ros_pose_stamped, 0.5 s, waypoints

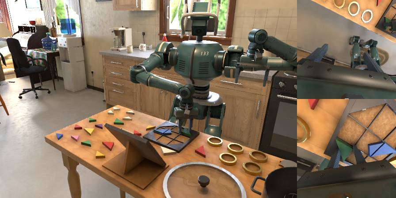R 399 60 33, 0 0 -100, 57 -82 0, 41. L 254 318 282, 0 0 -100, 0 -100 0, 110. Base. Camera 1368 364 590, -82 -44 -36, -46 89 -1
right_pose: {position: {x: 0.3989, y: 0.0599, z: 0.0326}, orientation: {x: -0.955, y: -0.297, z: 0.001, w: 0.000}}
right_gripper: {position: 0.0409}
left_pose: {position: {x: 0.2544, y: 0.3183, z: 0.2824}, orientation: {x: 1.000, y: 0.000, z: 0.001, w: 0.000}}
left_gripper: {position: 0.1100}
base: {forward: 0.0000, left: 0.0000, turn_left: 0.000}

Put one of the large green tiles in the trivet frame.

right_pose: {position: {x: 0.3989, y: 0.0599, z: 0.0296}, orientation: {x: -0.955, y: -0.297, z: 0.001, w: 0.000}}
right_gripper: {position: 0.0449}
left_pose: {position: {x: 0.2546, y: 0.3184, z: 0.2822}, orientation: {x: 1.000, y: 0.000, z: 0.000, w: 0.000}}
base: {forward: -0.0001, left: -0.0001, turn_left: 0.000}
